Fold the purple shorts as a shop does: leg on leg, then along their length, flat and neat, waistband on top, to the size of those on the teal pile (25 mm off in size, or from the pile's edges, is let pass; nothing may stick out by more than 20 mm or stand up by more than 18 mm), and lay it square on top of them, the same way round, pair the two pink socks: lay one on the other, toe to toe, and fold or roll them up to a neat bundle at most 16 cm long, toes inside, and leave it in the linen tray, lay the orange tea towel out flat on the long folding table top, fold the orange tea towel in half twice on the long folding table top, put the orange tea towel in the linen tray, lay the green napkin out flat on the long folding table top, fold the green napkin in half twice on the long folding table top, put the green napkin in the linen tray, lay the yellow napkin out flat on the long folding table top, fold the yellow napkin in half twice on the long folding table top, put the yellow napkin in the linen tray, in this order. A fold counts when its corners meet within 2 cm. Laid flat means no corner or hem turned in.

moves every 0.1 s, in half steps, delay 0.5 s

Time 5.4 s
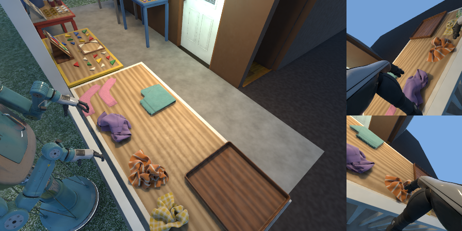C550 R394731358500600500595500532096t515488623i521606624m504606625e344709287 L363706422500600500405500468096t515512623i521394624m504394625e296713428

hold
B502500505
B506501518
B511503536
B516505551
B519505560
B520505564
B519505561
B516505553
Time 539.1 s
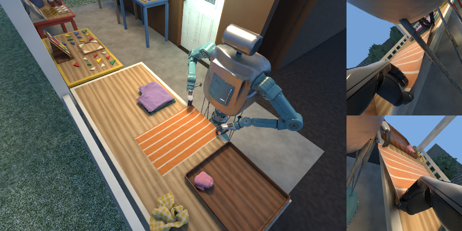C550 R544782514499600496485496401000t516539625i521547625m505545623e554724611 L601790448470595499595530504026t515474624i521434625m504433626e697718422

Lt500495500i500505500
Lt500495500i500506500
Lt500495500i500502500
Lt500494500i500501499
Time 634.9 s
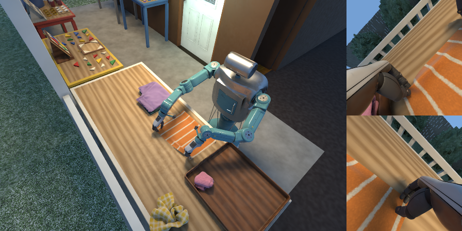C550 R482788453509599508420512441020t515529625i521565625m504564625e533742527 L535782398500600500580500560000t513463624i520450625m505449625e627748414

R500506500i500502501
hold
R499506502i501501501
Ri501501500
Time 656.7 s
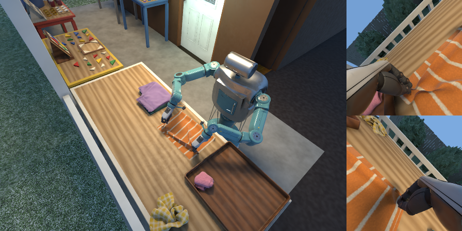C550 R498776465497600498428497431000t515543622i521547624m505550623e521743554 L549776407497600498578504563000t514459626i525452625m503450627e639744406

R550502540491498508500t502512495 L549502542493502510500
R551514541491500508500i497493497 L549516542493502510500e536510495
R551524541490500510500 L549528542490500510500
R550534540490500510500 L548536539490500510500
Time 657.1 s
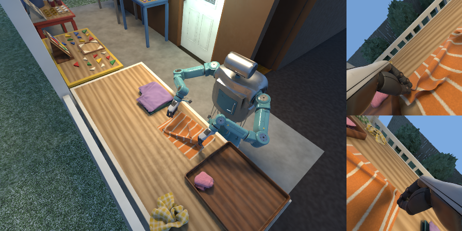C550 R507769473491599491430487430000t515545622i522545623m505550623e520743565 L558769415489599492579513560000t514459626i525452625m503450627e648743403

R547540538490500510500i499492496m500496499e510524540 L544540538492500511500
R542544534491500508500 L540544533493500510500
R538546529495500506500 L537548528494500508500
R529542522496500505500m500496498 L529540522496500505500
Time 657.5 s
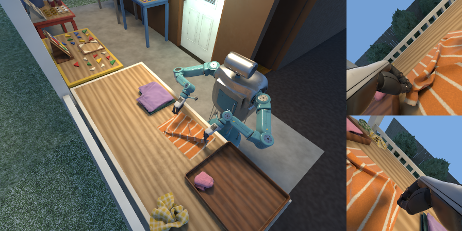C550 R518771481483597484432477431000t514546621i520546624m505551623e521747574 L568771423481597486578524558000t515454624i524454624m503450627e655745402

R518532516498500503500 L519530514498500503500
R508518509 L510516507
hold
R500500500500500500500
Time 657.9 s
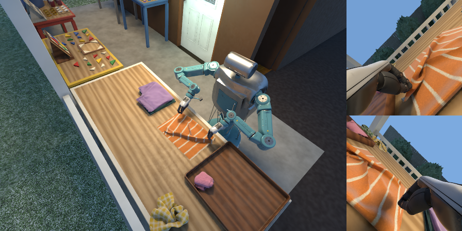C550 R527779488477595477434468432000t512546622i519545623m505552624e523752582 L577780430474595480576533556000t514453624i524454624m503451626e661752403

R500500500
hold
R495494494501496498500t504508497i501494498m500498499
R488482483505490496500t504496501i502506501m500507501
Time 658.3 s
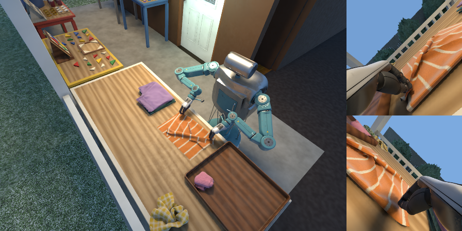C550 R529784490476594476434466433000t512546622i519545623m504552624e525755584 L579784432472594479575534556000t514453624i524454624m503451626e663755404

R478468469510484493500t503482503i501523503m500514501
R475460454514476488500t502477503i501523502m500518502
R472462444514474488500i501517501m500513501
R472472441513474490500i501508499m500507500e485464456
R471484438512476491500
R474492435510478493500
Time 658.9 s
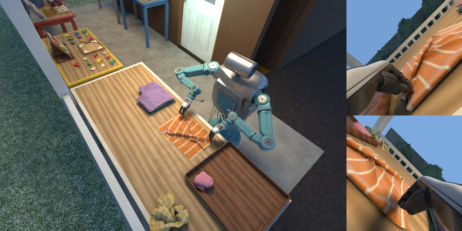C550 R528781488478595478437469429000t513544622i520548624m504555624e523752582 L579784432473594479575534556000t514453624i524454624m503451626e663755404

R475496431509480494500
R473496430509480494500
R473496430511480496500
R473498432510480497500
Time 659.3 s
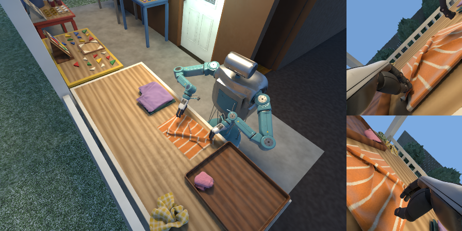C550 R522775477490598485449482416033t515523625i521570625m504571625e520745573 L579784432473594479575534556000t514453624i524454624m503451626e663755404

R474504435508480496500
R475516436508482496500
R479532449507486498500
R487550470504492501500
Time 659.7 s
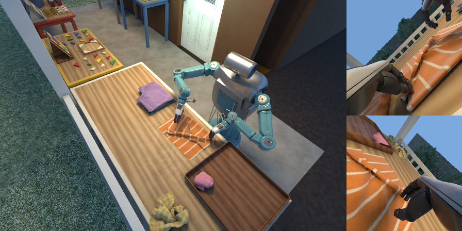C550 R517774462496600492462491408034t515522625i521571625m504571625e520742558 L579784432473594479575534556000t514453624i524454624m503451626e663755404

R493558490502496501500
R498550496
R500532497
R500514500
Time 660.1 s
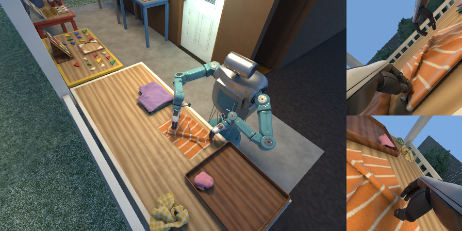C550 R512776449500600498475499403034t515522625i521571625m504571625e524740543 L579784432473594479575534556000t514453624i524454624m503451626e663755404

hold
hold
hold
Rt500505500i500498500m500497500
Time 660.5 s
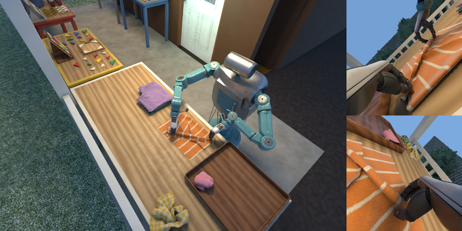C550 R511786446500600500478500402034t515522625i521571625m504571625e526745541 L579784432473594479575534556000t514453624i524454624m503451626e663755404

Rt500507500i500496500m500495500
Rm500495500
Rt500506500i500496500m500495500
Rt500505500i500496500m500495500
Rt500505500i500496500m500495500
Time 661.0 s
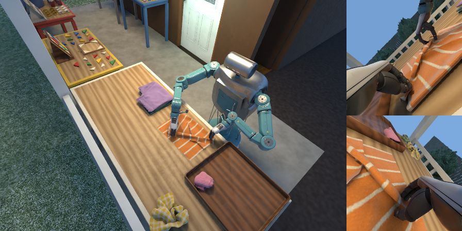C550 R511787446500600500478500403034t515523625i521571625m504571625e526745541 L579784432473594479575534556000t514453624i524454624m503451626e663755404

Rt500505500i500496500m500495500
Rt500505500i500496500m500495500
Rt500506500i500496500m500495500
Rt500506500i500495500m500495500
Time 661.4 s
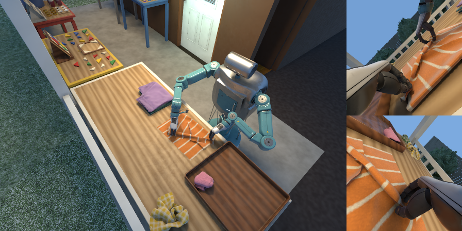C550 R511787446500600500478500403021t515530625i521567625m504565625e526745541 L579784432473594479575534556000t514453624i524454624m503451626e663755404

Rt500506499i500495500m500495500
Rt500507499i500495500m500495500
Rt500507500i500494500m500494500
Ri500493499m500494499
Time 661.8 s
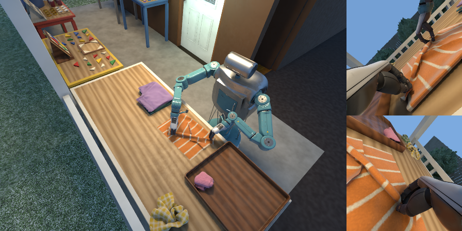C550 R511787446500600500478500403010t515536625i521562625m504559625e526745541 L579784432473594479575534556000t514453624i524454624m503451626e663755404

Rt500502499i500492499m500493499
R500502500i499491498
Rt501517495i499491497m501494497
Rt502527491i498487494m501493495
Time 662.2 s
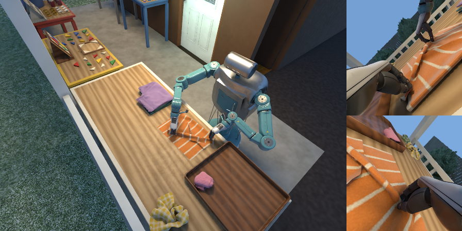C550 R511787446500600500478500403001t515540625i522558626m504554626e526745541 L579784432473594479575534556000t514453624i524454624m503451626e663755404

Rt503535487i498483492m501490494
hold
hold
R502488504e495486504
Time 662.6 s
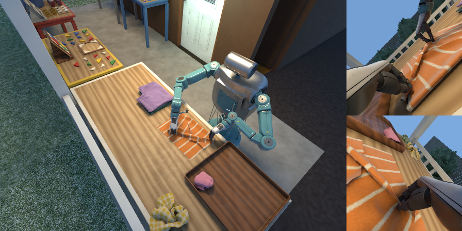C550 R511787446500600500478500403000t515537626i522553626m504550627e526745541 L579784432473594479575534556000t514453624i524454624m503451626e663755404

R507476508
R508468509
R510468510502500501500
R507468510
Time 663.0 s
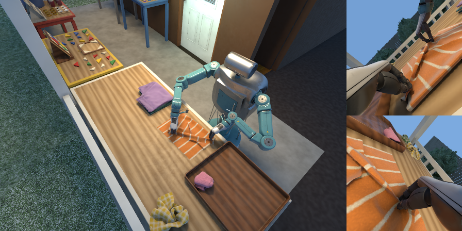C550 R511787446500600500478500403000t514540626i520555626m505552627e526745541 L579784432473594479575534556000t514453624i524454624m503451626e663755404

R507472510
R504482505
R502494501
R500500500
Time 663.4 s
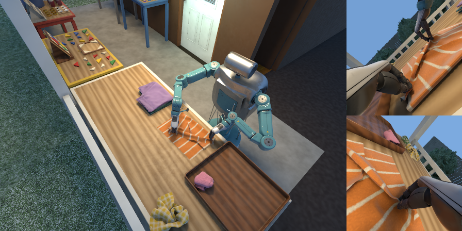C550 R512782448500600500477500403000t514541626i520555626m505553627e525742543 L579784432473594479575534556000t514453624i524454624m503451626e663755404

hold
hold
hold
hold
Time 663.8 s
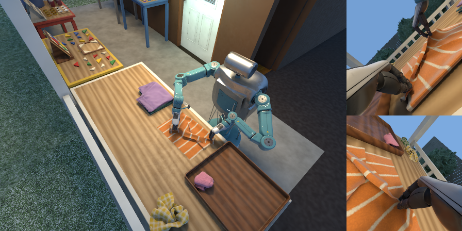C550 R513778450499600500478500403000t514541626i520555626m505553627e524740544 L579784432473594479575534556000t514453624i524454624m503451626e663755404

hold
hold
hold
hold
hold
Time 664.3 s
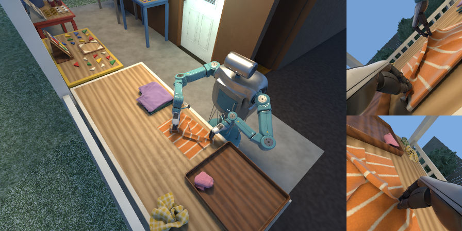C550 R513778450500600500478500403000t514541626i520555626m505553627e524740544 L579784432473594479575534556000t514453624i524454624m503452626e663755404

R506486509498502499500 L498492499501502498500
R510472520497504500500 L496484499502504497500
R516460532496508502500 L493474500502508497500
R523456540497510500500 L493470500504510495500e497470490
R526462545496510499500 L491470498505510494500
R525472546494510501500 L491472498505508494500t501506501i497496501m500496500
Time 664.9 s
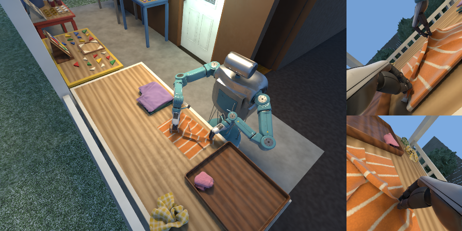C550 R513778450500600500477500403000t514541626i520555626m505553627e524740545 L579784432473594480576534556000t514451623i524454624m504454625e663754404

R525486549494510501500 L493478500505508494500
R527496550494510501500 L494484498505510494500
R529506552494512501500e495504554 L494488498504510495500t503493498i498506498m501502499
R530510553493512502500 L496488499502508494500t504488495i498509496m501503498
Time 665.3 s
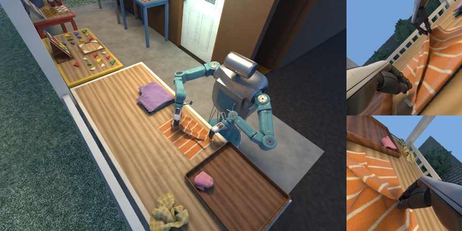C550 R517769457499600497472497404000t514541626i520555626m505553627e521738553 L578779432475595483580530552000t514451623i524454624m504454625e663749402

R535514554493512502500 L497492500502508494500t504491497i499508497m500503499
R536518552493512502500 L496496499504508495500t504495498i499504498m500502499
R529520542493510502500 L497496498502508497500t504494498i499505498
R520516530496508502500 Lt504495498i499504498
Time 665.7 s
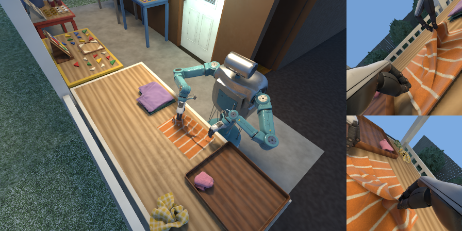C550 R523767467497600493465492407000t514541626i520555626m505553627e519739564 L577775432478597488584525548000t512453623i521451625m504451624e663746401

R510510517 L498500499501502498500t504494498i500505498
L498500499t504493498
R500502500 Lt504492497
Lt504494498
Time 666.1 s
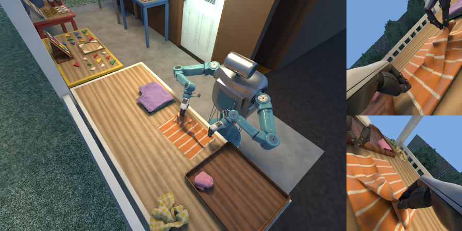C550 R530770477494599487457486411000t514541626i520555626m505553627e520742574 L576773432481598491588521543000t512452623i521452625m504451625e663744401

Lt504495498i499504498
hold
Lt504494498i499505498
L502502501t504492496i498506497m500503498
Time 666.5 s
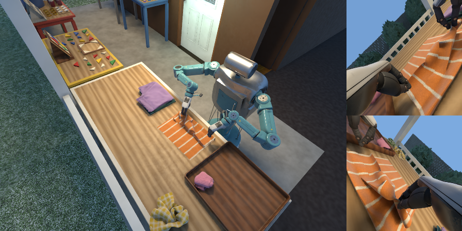C550 R531772480493599486454485412000t514541626i520555626m505553627e520743576 L576773431482598492589520542000t512451623i522452625m504451625e663744401

Lt504492497
Li499506497
Lt505487495i499509496m501505498
Lt505488495
Lt505489496i499508497m501504498
Lt505491496i500506497m501504498
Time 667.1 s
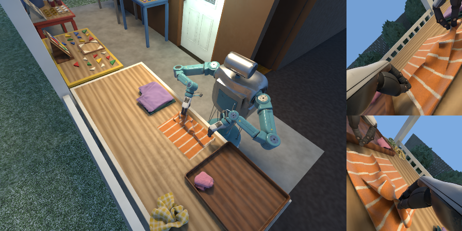C550 R531772480493599487455485412000t514541626i520555626m505553627e520743576 L576773432482598492589520542000t511451622i520453624m504451625e663744401

R500492497e504500498 L499492502t505492497i500505498e498502503
R500480497e508500496 L500478503499500502500e500502510
R501466498499500502500e514492498 L502466501t505490496i499507497e504496515
R502454501e518484499 L502456501t504491496i499507497e504488518
R502444501e520476497 L500446500i499506497e501478518
R502446501e518470499 L500446500i499506497e501474518
R500452500e516468499 L500450500t505489496i499507497e502472517
R500456500e516468499 L500456500t505488495i499508497m500505498e504470515
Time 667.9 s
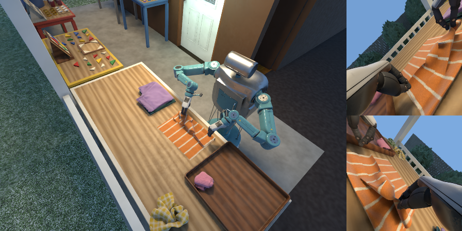C550 R531769480493599487454485412000t514541626i520555626m505553627e521742575 L576770432481598492589520542000t512451622i521453624m504451625e664744403

R500458500e516468499 L500458500e504470515
R500460500e516468502 L500460500t504492497i498505497m500504498e506470515
R500458500e514466501 L500458500t504495498i498503498m501502499e504468515
R500458500e516468499 L500458500t504494498e504470515
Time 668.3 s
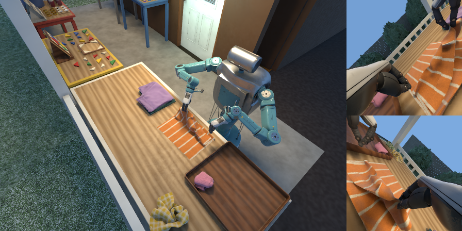C550 R532757480493599486455484412000t514541626i520555626m505553627e525736575 L576759432481598492589521542000t512451622i521453624m504451625e664739406

R498458499e516468499 L500458500t505490496i499507497m501504498e504470515
R498460499e516468499 L500460500t505488495m500505497e504470515
R500460500e516468499 L500462500i499508497e501472516
R500462500e517472498 L498462499t505489496i499507497m500505498e501476516
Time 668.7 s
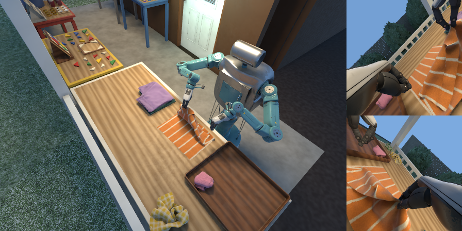C550 R532749480493599486455485412000t514541626i520555626m505553627e528729575 L576750432481598492589521542000t512451622i521453624m504451625e665732409

R498466499e517476498 L498466499t505490496i499506497m501504498e501478518
R498480499e518484499 L498478499t505492497i499505498m501504499e503486520
L500492500501500498500
R500500500501500498500 L500500500m500504498
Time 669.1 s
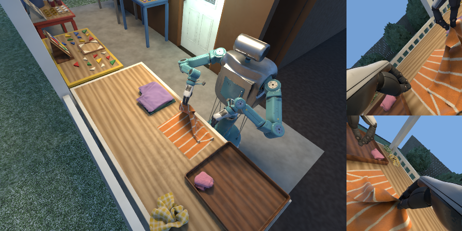C550 R531740480493599486455485412000t514541626i520555626m505553627e531722575 L576741432481598492589520542000t512451622i521453624m504450625e666726413

Lt504495498i500504498m500503498e498508503
Li500503498
Lt504494498i500504498
Lt505489496i499507497m501504498
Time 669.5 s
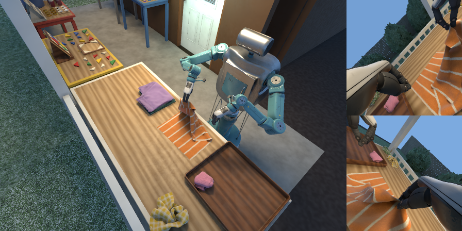C550 R531734480493599486455485412000t514541626i520555626m505553627e535719575 L576735432482598492589520542000t512451622i521453624m504450625e666723416

Lt505488495i499508497m501505498
R503500502 L502500501t504490496i499506497 B501500500
R507498508 L506500505t504492497i498505498m500504498 B504500501
R512500511 L510500510t504493497i498504498 B507500501
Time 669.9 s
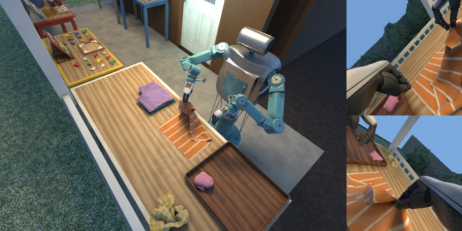C550 R531734480493599487455485412000t514541626i520555626m505553627e535719574 L576735432482598492589520542000t512451622i521453624m504450625e666724416

R513500512 L513500512t504492497 B510500502
R517500518500502500500 L517500518500502500500t504493497 B512500502
R520500520 L518500519t505492497i499505498 B514499502
R522500521 L520500520t505491497i499506498 B514499502
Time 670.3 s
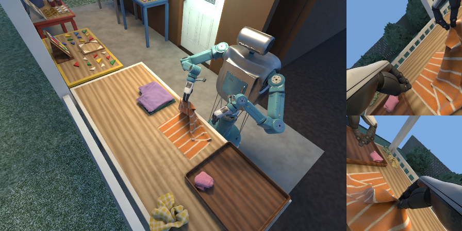C550 R532734480493599487455485412000t514541626i520555626m505553627e534719574 L576735432482598492589520542000t512451622i522454624m504450625e666724416

R520500520 L520500520 B514500503
R520498520 L520500520t505494498i500504498m500503499 B513500503
R520498517 L518500516t504498499i500502499m500502499 B512500502
R515500516 L514500515500502500500t504500500i500500499m500501500 B510499502
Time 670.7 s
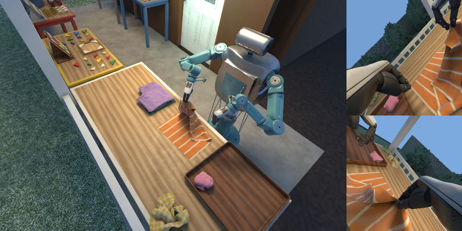C550 R531734480493599486454485412000t514541626i520555626m505553627e530720573 L576735432482598492589520542000t512451622i521453624m504450625e664724413

R510500513500502500500 L510498510t504502501i500498501 B508499501
R508500509 L508498506t504499500i500499500 B505500501
R505500504 Lt504500500i500499500
L502500501
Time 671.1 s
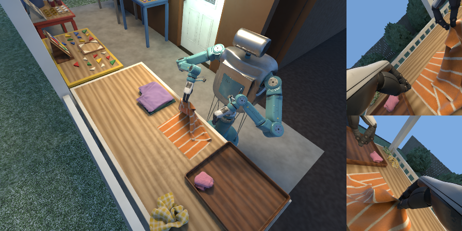C550 R531734480493599486455485412000t514541626i520555626m505553627e525720572 L576736432482598492588520542000t511452623i521454624m504450625e662725410

hold
Lt504498500i500499500
Li500499500
hold
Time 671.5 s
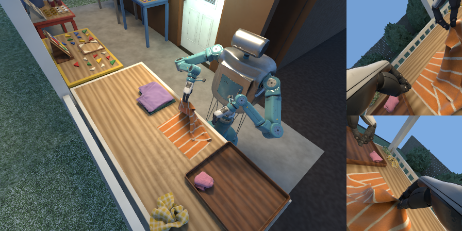C550 R531734480493599486455485412000t514541626i520555626m505553627e523720571 L576735431482598492589520542000t511453623i521454624m504451625e661725408

Lt504500501i500498501
Lt504501501
Lt504503501i500497501m501500500
Lt504502501i500499500
Lt504501500i500500499
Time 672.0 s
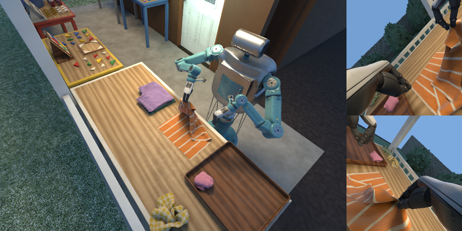C550 R531734480493599487455485412000t514541626i520555626m505553627e523720571 L576735432482598492589520542000t511453623i521454624m504451625e661725409

hold
Li500499500
Lt504498500i499500500m500501499
Lt504497500m500502499
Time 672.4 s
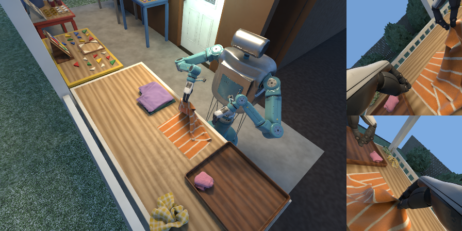C550 R531734480493599486455485412000t514541626i520555626m505553627e523720571 L576735432482598492589520542000t512452623i521453625m504450625e661725409

hold
Lt504497499i500501499
Lt504498499m500502499
Lt504500500i500500499m500501499
Lt504500500i500498500
Lt504499500i500499500
Lt504497500i500500499m500502499
Lt504497499
